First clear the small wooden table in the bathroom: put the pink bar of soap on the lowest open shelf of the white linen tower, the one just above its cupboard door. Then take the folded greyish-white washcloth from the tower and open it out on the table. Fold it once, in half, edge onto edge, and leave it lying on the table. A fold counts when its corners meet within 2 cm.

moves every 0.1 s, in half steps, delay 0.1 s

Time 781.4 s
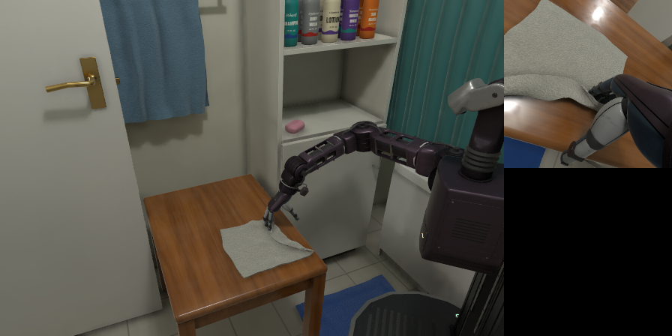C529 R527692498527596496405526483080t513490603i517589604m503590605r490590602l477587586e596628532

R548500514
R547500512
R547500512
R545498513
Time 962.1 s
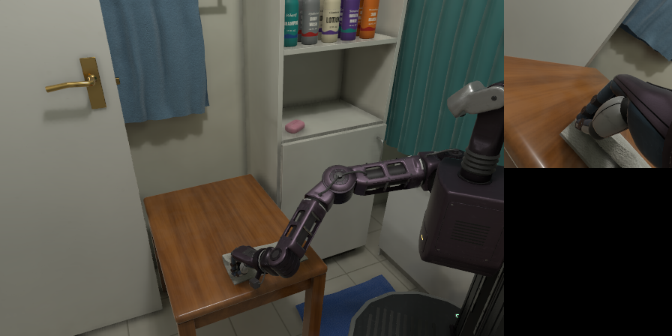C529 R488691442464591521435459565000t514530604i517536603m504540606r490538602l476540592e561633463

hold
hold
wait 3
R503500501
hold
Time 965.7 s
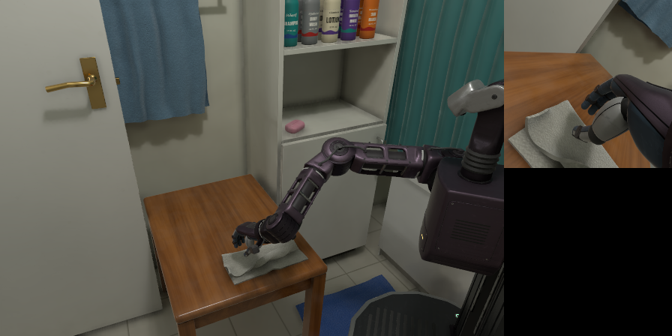C529 R495680455482598510436480574026t513520605i518558605m503558605r490559602l477561591e561618477

R527498574473516468500e517472558
R524498564477514473500e517468543
R521496552481512478500e514472531
R516496541485510482500e512484526
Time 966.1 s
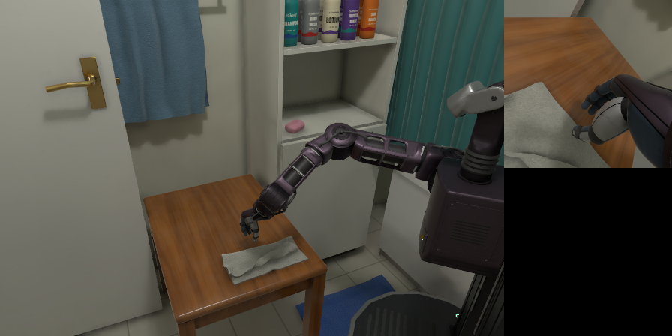C529 R501680469502600493442507581026t513520605i518558605m503558605r490559602l477561591e565613490

R509498525
R504498509498502496500
R502500499
hold
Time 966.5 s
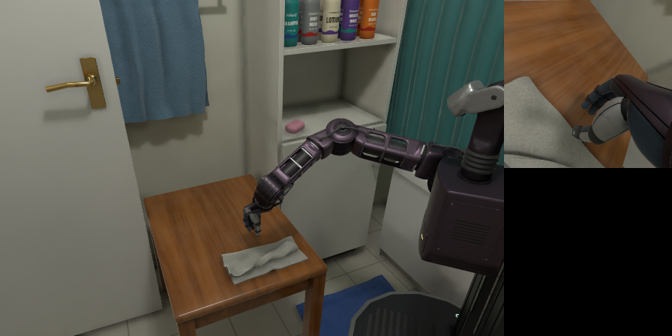C529 R502680473508599488446514583026t513520605i518558605m503558605r490559602l477561591e566611494

hold
R519502494496500495500t500489500i500511500m500511500r500511500l500511500
R538506487490500493500t500477500i500523500m500518501r500522500l500519499
R551508481487500491500t500472498i500528499m500525501r500524501l499522495
R553510481485500491500m500521500r500517500l500514495e514488527
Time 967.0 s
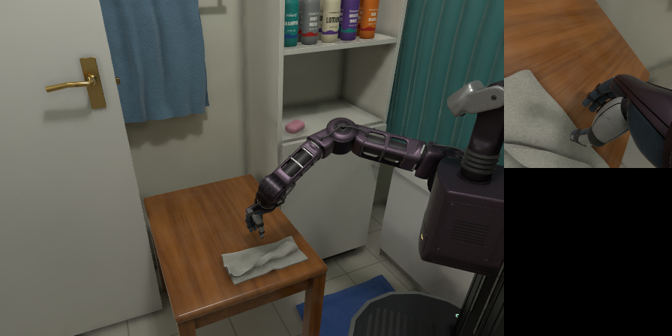C529 R506681472510598485446518582047t513509605i518570606m503568606r490570603l477572592e567610496

R553510481484500490500m500513499r500509499l500507497e514480520
R549508482487500491500r500506499l500503498e513484518
R540506486490500492500l500502499e510494517
R532506488490500493500e509498516
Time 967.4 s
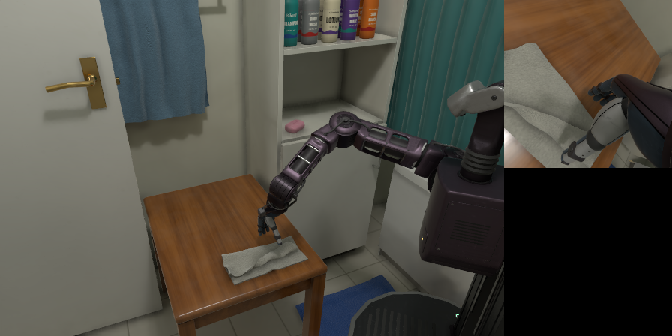C529 R516683468516596476448529580080t513490603i518589604m503589606r490588602l476587586e570608500

R519502494
hold
hold
hold
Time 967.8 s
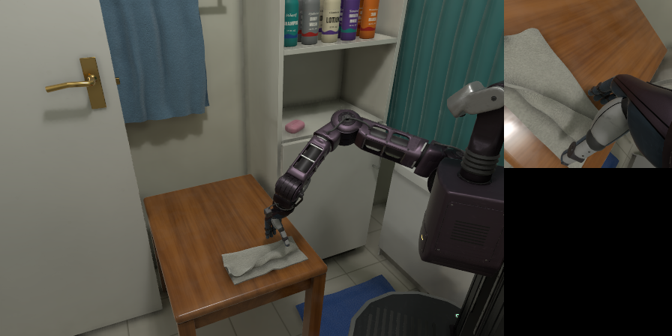C529 R520684467519594472449534579080t512490603i518589604m503589606r490590602l476588586e571607502

hold
R501500497
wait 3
R504512494
R508526490
R511532486
R512526483
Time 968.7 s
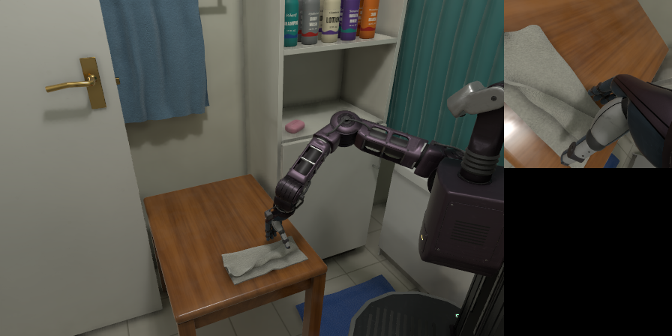C529 R521686466519594472449534579080t512490603i518589604m503589606r490590602l476588586e571609502

R515516480
R518506477
R520500476
R520496476
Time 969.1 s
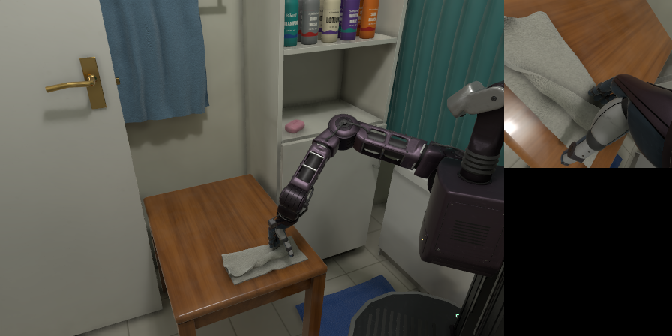C529 R524690462519594472449534579080t512490603i518589604m503589605r490590602l476588586e570610500

R520494476
R519492478
R514494487
hold
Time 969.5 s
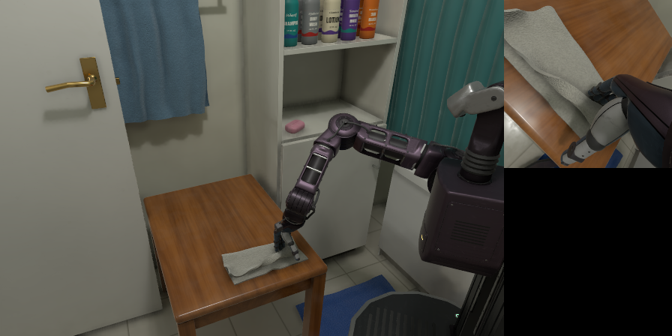C529 R528689458519594472449534579080t512490603i518589604m503589605r490590602l476588586e569609499

hold
hold
R509500491
R518500485
R524498480498500501500
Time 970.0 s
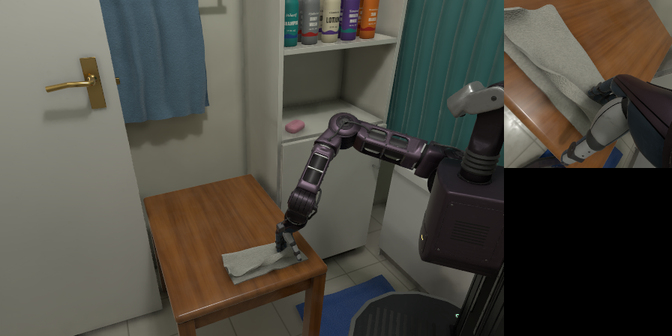C529 R529689456519594472449534579080t512490603i518589604m503589605r490590602l476588586e569608499

R525496482
R525496482
R526496484
R528498483
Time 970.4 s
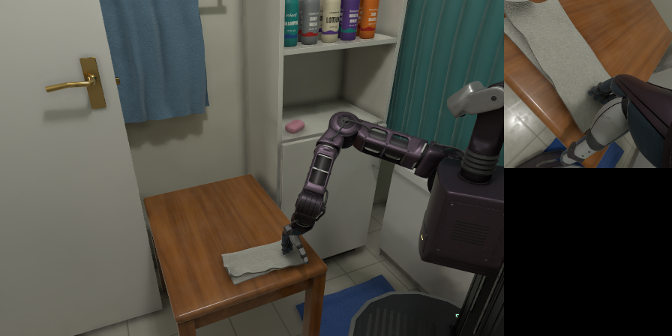C529 R533688453518594471448534578080t512490603i518589604m503589605r490590602l476588586e569608499

R526498484
R525498482
R525498482
R525500482
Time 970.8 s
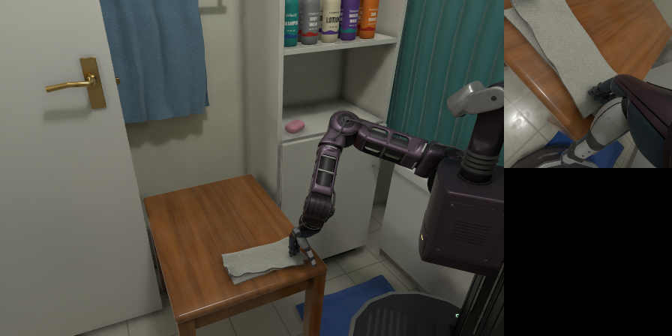C529 R539688450518594471449535578080t512490603i518589604m503589605r490590602l476588586e569607498

R523500483
R515500489
hold
R502500499
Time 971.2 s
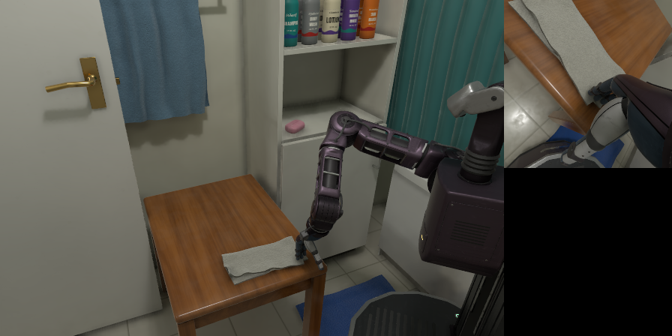C529 R543688447518594471448534578080t512490603i518589604m503589605r490590602l476588586e569606497

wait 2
R500502496
R499506487502500499500
R499512483
R500518485
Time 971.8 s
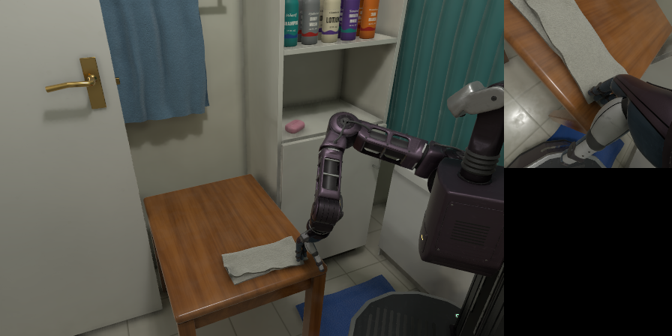C529 R543689446519594471449534579080t512490603i518589604m503589605r490590602l476588586e568607496

R500516491
R500510496
R501504497
hold
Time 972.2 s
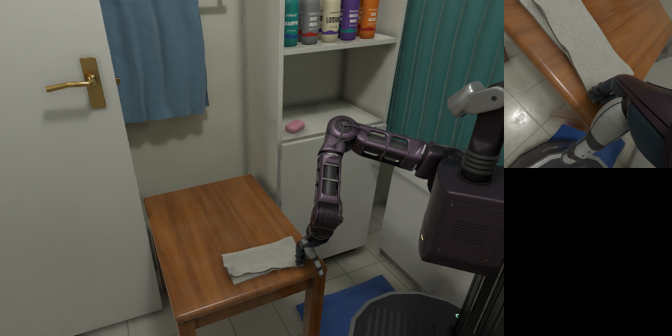C529 R543692445519594472449534579080t512490603i518589604m503590605r490590602l476588586e567609493

R502502499m501500500
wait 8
Ri499500500
hold
hold
hold
Rm501499501
hold
hold
R503500503
R510502508i501500500
R516502510
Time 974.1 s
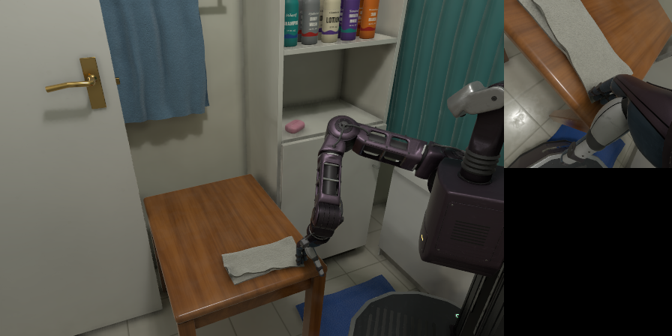C529 R543692445519594472448534579080t512489603i517589604m505589606r490590602l476588586e567609494

R517502512
R517502514m499501500
R517502514m498501499
R513502509
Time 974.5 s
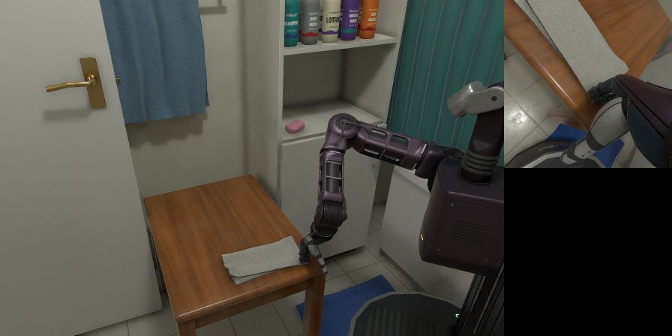C529 R546692448518594472448534579080t512489603i518589604m505589606r490590602l476588586e568608496

Rm497501500
hold
Ri500501500m497501500
hold
hold
Ri500501500m498501500
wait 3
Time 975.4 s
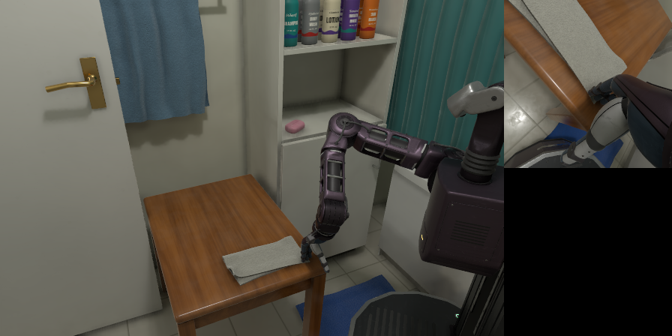C529 R547692449519594472448534579080t512489603i518589604m503590605r490590602l476588586e569608498

hold
hold
hold
Rm499501500
hold
Rm499501501
Ri500502499
hold
Ri500501499m500501500
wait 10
Rm499501499
hold
hold
hold
hold
hold
Rm499501501
hold
hold
hold
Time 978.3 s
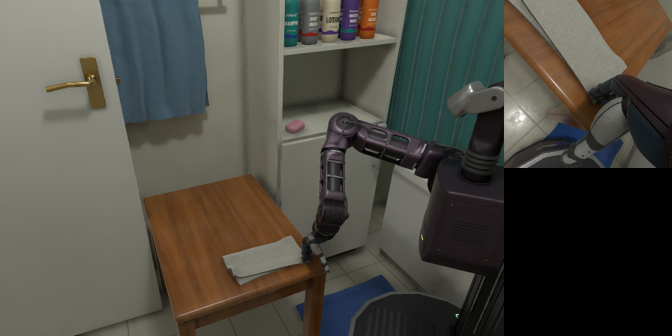C529 R547692449519594472448534579080t512490603i517587605m503590605r490590602l476588586e569608498

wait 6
R500480500
R496460502i500502499e511460500
R480454514e515448500
R462464528500498500500m501500499e516462506
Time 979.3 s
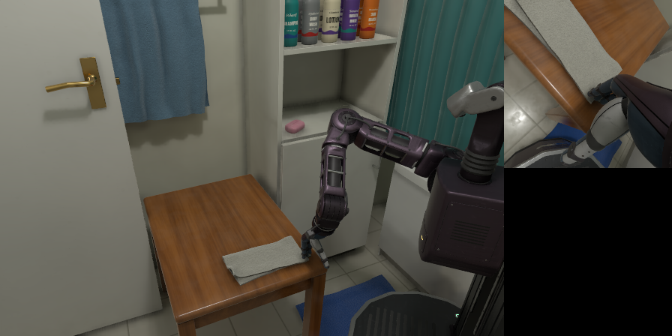C529 R547687449519594472449534579080t512490603i517586605m502591606r490590602l476588586e570605498

R439474545m501499500
R423480557503496501500
R414482563
R416484562503496503500
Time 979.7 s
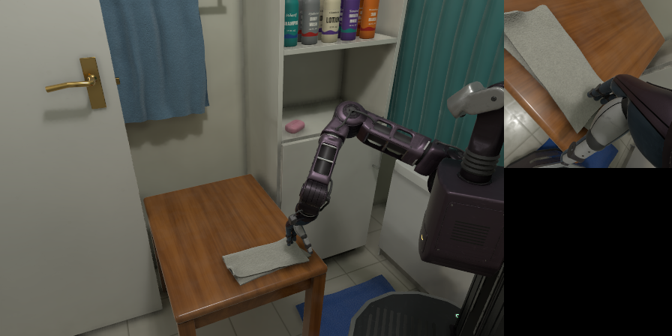C529 R534682459519594473447533578080t512490603i517585605m503590605r490590602l476588586e573600501

R424486556
R434488549
R446488540501498502500
R457490530
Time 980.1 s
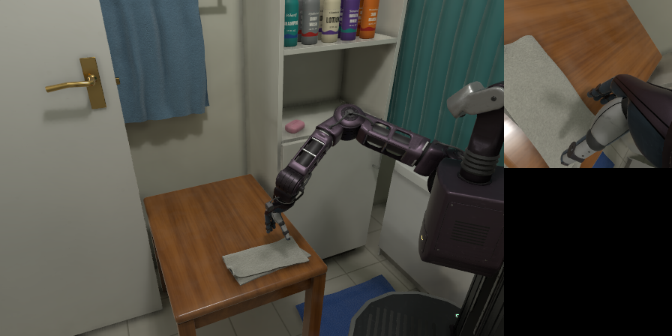C529 R519679470519595474446533577080t512490603i517585605m503590606r490590602l476588586e573603503

R477494517503498501500
R492498506
hold
hold
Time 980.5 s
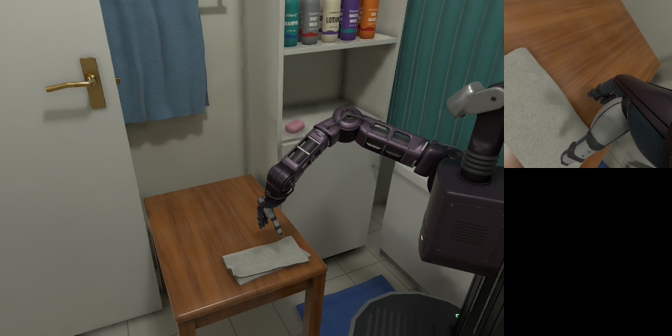C529 R515678473519595475445532577080t512490603i517586605m503590606r490590602l476588586e572605503

hold
hold
hold
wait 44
R522504477
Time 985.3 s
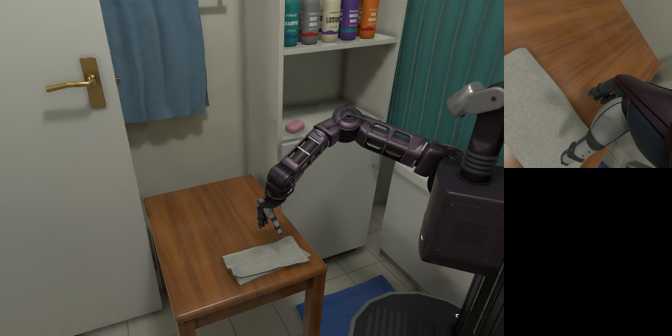C529 R515678473519595475444532577080t512490603i517588605m503590606r490590602l476588586e572605503

R543510454498502501500
R560516438498504501500e499482487
R563518436
R566518433499502498500
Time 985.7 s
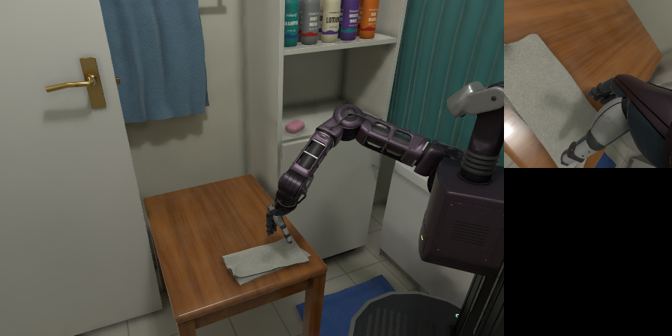C529 R523681465518595474446532578080t512490603i517588605m503590606r490590602l476588586e572603502

R566516433497502499500
R566516433497504499500
R563516436
R558516443499502498500
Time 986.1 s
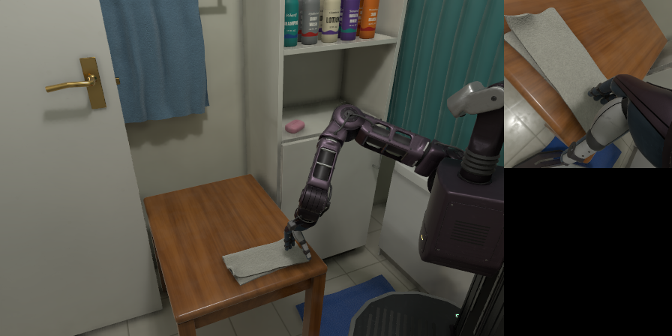C529 R536684451518594472447533578080t512490603i517588605m503590606r490590602l476588586e570602497

R547514453499502498500
R534516467
R522520481
R513526494
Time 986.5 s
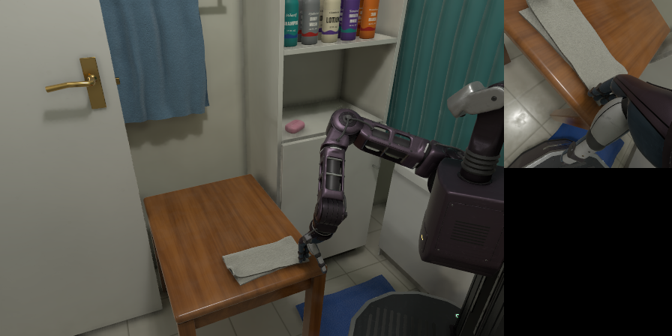C529 R545687443518594472448533579080t512490603i517588605m503590606r490590602l476588586e568603492

R508528503
R504520509
R502512514
R502504514
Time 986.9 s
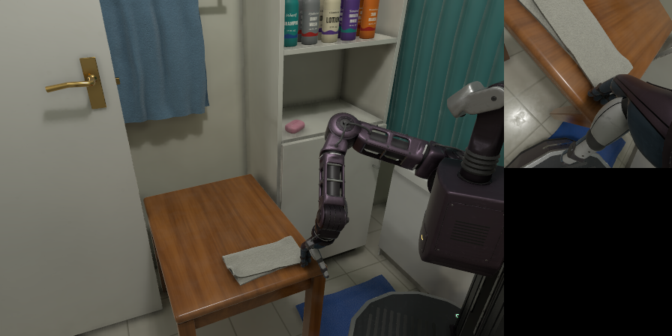C529 R546692444518594472448534579080t512490603i517588605m503590606r490590602l476588586e567606491

R503502516
R503500516
R503500516
R505500515m499502499
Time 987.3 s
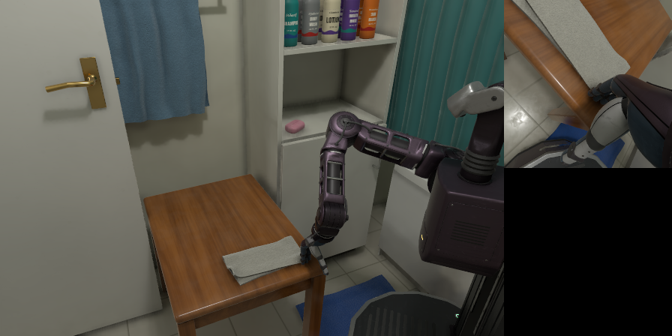C529 R546692447518594472448534579080t512490603i517588605m504588606r490590602l476588586e568606494

R505500515
R502500510m499502499e504492505
hold
Rm500502500
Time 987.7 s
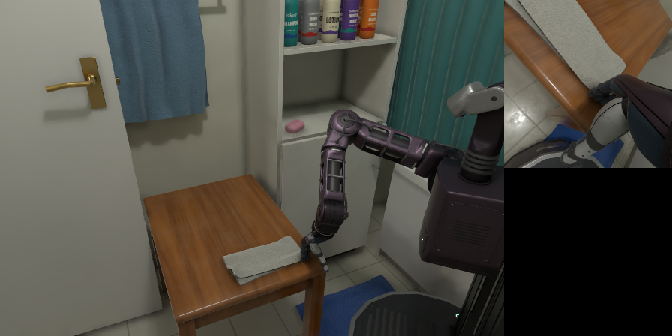C529 R547692450518594472448534579080t512490603i517588605m503590605r490590602l476588586e569605496

hold
hold
hold
hold
hold
hold
hold
hold
Rm500500501
hold
hold
hold
hold
Rm500500499
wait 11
Rm500500501
hold
hold
hold
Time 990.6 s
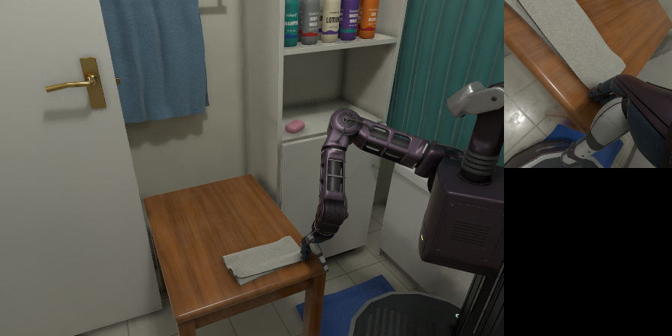C529 R547692450518594472448533579080t512490603i517588605m503590606r490590602l476588586e569604496

hold
hold
hold
hold
hold
Rm500500499
hold
hold
Rm500501500
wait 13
Rm500500501
hold
hold
hold
hold
hold
hold
R502484495t500507502i500496501m500496500r500495500l500497502
R502464490t500517501i500488500m500488499r500488500l501491505
R489448494501494502500t500516501i500490500r500488500
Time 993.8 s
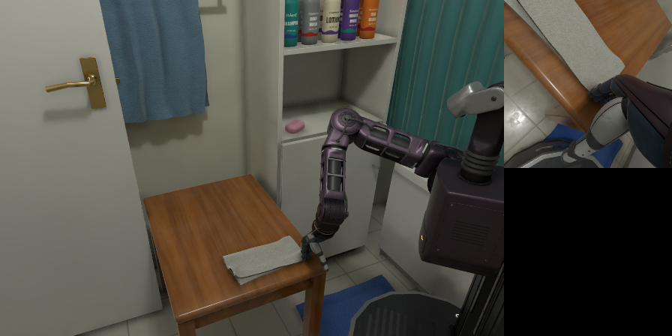C529 R547689449518594472448534579073t513497605i517581607m503584606r490584602l476584588e570602496

R469444499504486505500t500511500i500493499m500489500r500488500l500491504
R434456505508472507500i500491499m500488500r500488500l500491502
R405470508511460510500t500506500i500496500m500490500r500495500l500492501
R386480510513452514500i500495500m500495500r500495500l500495500
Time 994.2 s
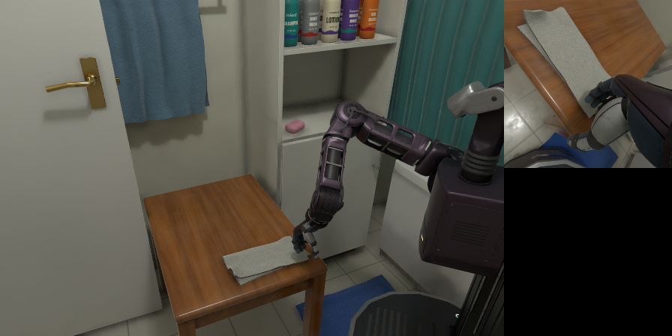C529 R538681450518596478437529572050t513507605i517571605m503571605r490571602l477573592e571598496

R381482510514448516500t500503500i500499500m500501500l500497500
R386488501512444517500t500506500i500495500m500499500e486532493
R394496493508444518500t500501500i500499500l500499500e484542494
R403504484505442520500t500505500i500497500m500496500
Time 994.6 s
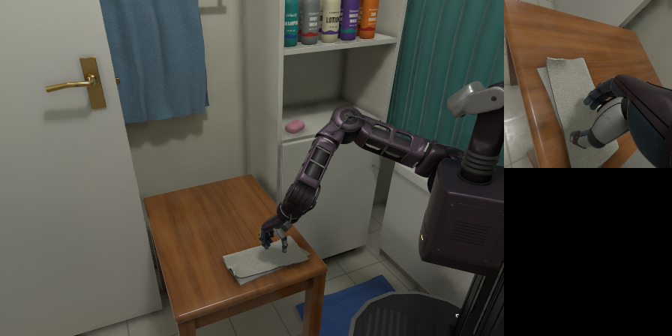C529 R515678452515599491413517547041t513514605i517567605m504568605r490568602l477569592e569601493

R408508480505444520500t500498500i501500500m500499500
R417508481504448518500
R426506483503454516500
R439504486501462513500
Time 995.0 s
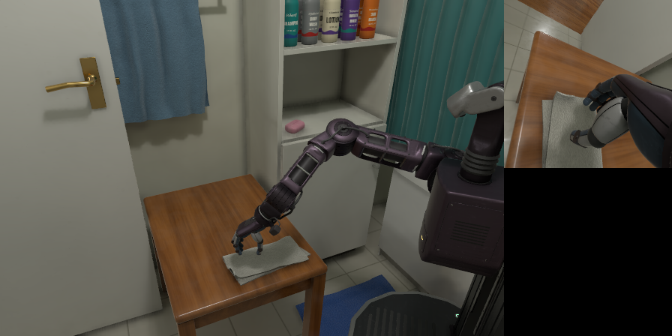C529 R497680449505600498401506513041t512513605i518567605m504566605r490568602l477569592e566610490

R453504488502470510500
R474504492501482508500
hold
R499500498
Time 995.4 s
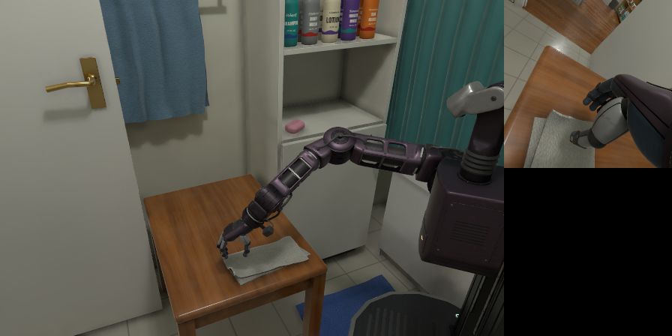C529 R489680447500600500400500495042t512512605i518567605m504567605r490568602l477569592e564615488

hold
hold
R507508492501494493500
R514516487501488488500
R518520485502484484500e498532501
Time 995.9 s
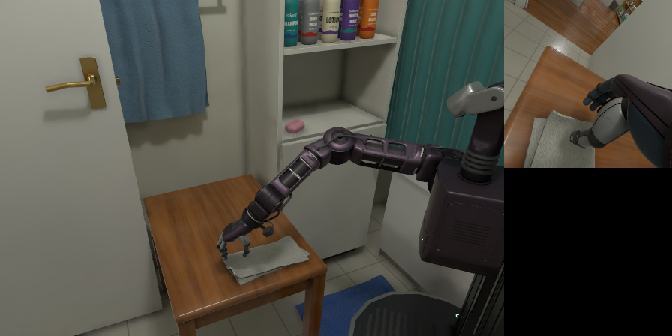C529 R490681447501600500400501494042t512512605i518567605m504567605r490568602l477569592e564615487

R518520485502482484500e499540503
R517520488502484486500e497534497
R514516487501486488500e498526496
R508518490503490492500e499524492
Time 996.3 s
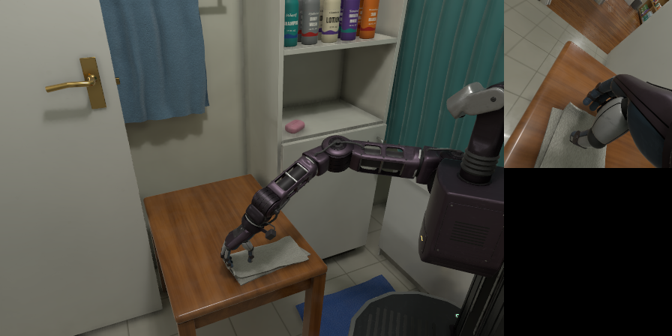C529 R493685444511599502402511482042t512512605i518567605m504567605r490568602l477569592e563622487

R504520494502494495500e499526492
R501514497
R502504499
hold
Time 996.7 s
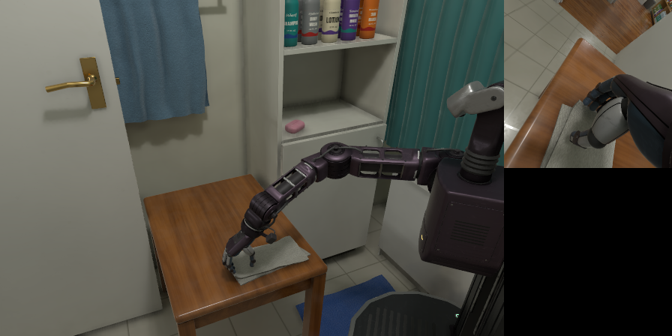C529 R494688443516599503404516478042t512512605i518567605m504567605r490568602l477569592e563626486

hold
hold
R499504498
R497516499
R497524499
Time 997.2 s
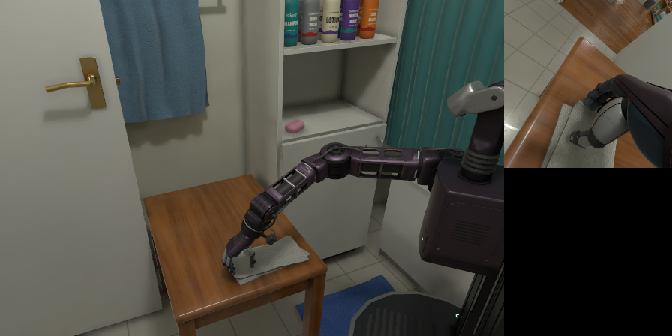C529 R494689443515599503404516478042t512512605i518567605m504567605r490568602l477569592e563626486

R497526499
R498520496
R499512498
R502506499
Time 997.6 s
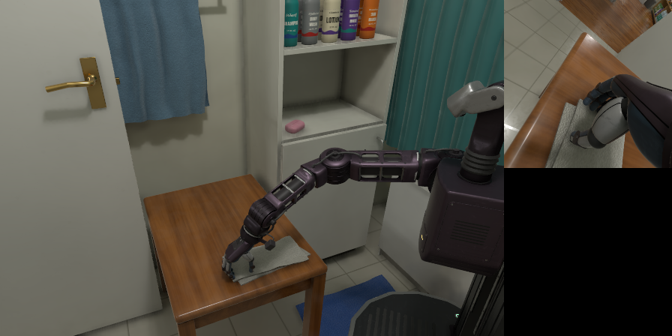C529 R493694443515599503404516478042t512512605i518567605m504567605r490567602l477569592e563630484

R502504499
hold
hold
R502502499i499500500
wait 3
R502482499t500491500i500510500m500511500r500509500l500509499
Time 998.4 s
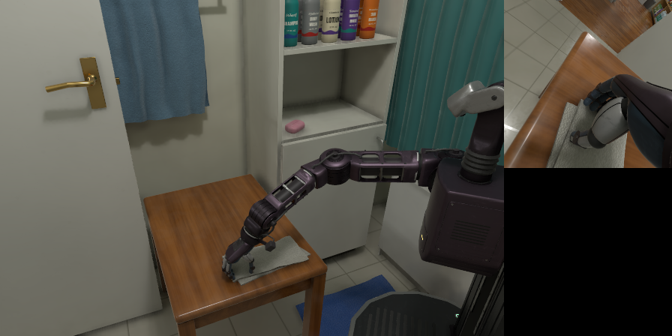C529 R494695443515599503404515478041t512512605i517567605m503566605r490567602l477569592e563630484

R502466499i500512500m500513500e502496510
R502462499501508502500i500509500m500512500e504502514
R503472501501520506500i500501500m500502500e505504515
R503484503503534512500m500498500
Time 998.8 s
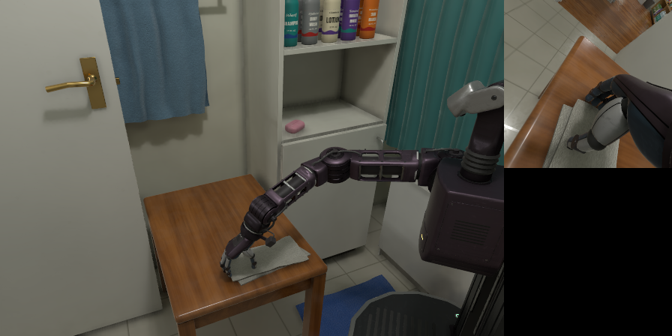C529 R494690443515599503403515479061t512504605i517577605m503578605r490576602l477577591e563630486

R505490502503544516500m500497500
R506496504504552518500m500498500
R506496504504554518500e499516492
R505496502504554518500e497528484
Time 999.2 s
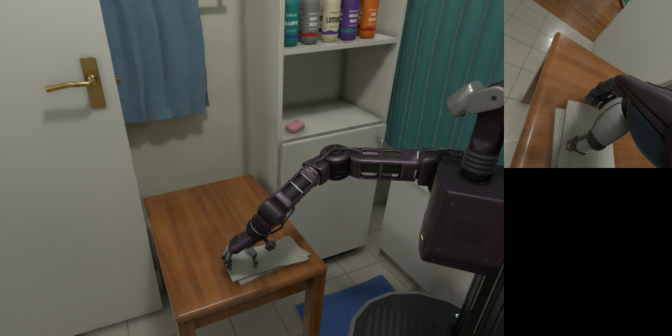C529 R494688444506600502400506507060t512503605i517576606m503576605r490576602l477578591e563628487

R507498501504554518500
R507498501505550515500
R507498501504542514500
R504498500503534512500e493488470
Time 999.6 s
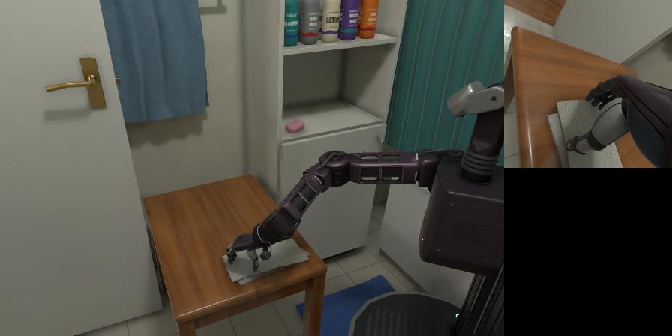C529 R495687444495600505410494543060t512503605i517576606m503576605r490576602l477578591e563632483

R503500501502528510500e494474472
R502498499502516505500
hold
hold
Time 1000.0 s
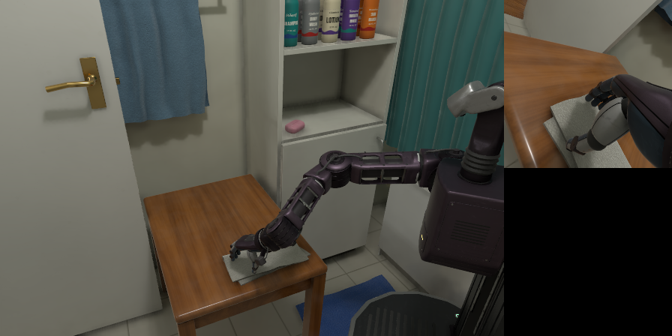C529 R495687445490599508420487559060t512503605i517576606m503576605r490576602l477578591e561629478

R500498500500500500500
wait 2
R494508511496502495500t500504500i500496500m500496500r500496500l500496501
R487516524491504489500
R485522529490506487500t500501500i500501500m500499500
